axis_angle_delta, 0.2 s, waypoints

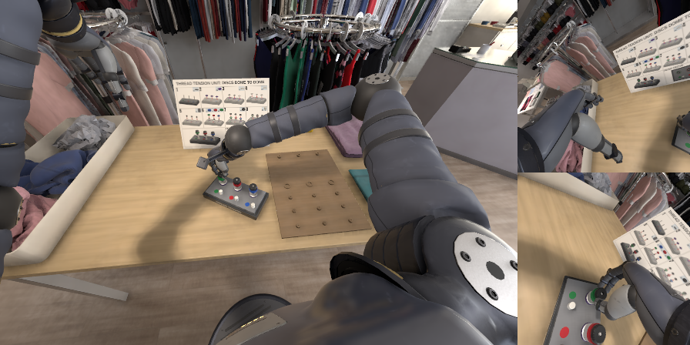R 548 -115 89, 0 1 -100, 96 29 0, 17, tips 16 31 123, 23 64 125, 5 63 124, -10 43 56, -22 42 51. L 609 46 378, 0 0 -100, -100 0 0, 96, tips 15 12 123, 21 -106 124, 4 -106 125, -13 -107 122, -28 -104 102. Base. Camera 120 -38 547, 59 -32 -74, -47 -88 0

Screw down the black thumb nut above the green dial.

right position: 0.1 0.0 -0.1; rotation: 0.00 0.01 -1.00 38.7; gripper: 0.3; thumb: 0.1 1.2 -0.4; index: -0.1 -0.7 -0.2; middle: 0.0 -0.5 -0.2; ring: 0.0 0.0 0.0; little: 0.0 0.0 0.0
left position: 0.1 0.1 0.0
base: 0.1 0.0 0.0
